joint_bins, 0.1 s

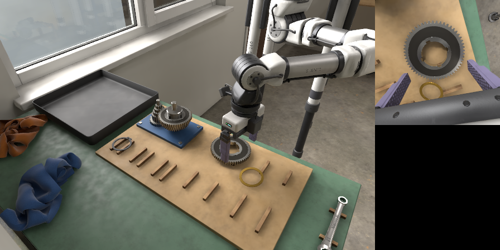R joints -58 96 88 106 83 90 58, 726 42 57, 0 0 -100, -96 28 0, 110. Torso joints 555. Camera 1232 205 545, -66 -43 -62, -53 85 -3

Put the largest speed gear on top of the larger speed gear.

129 127 130 129 130 126 127 255 128
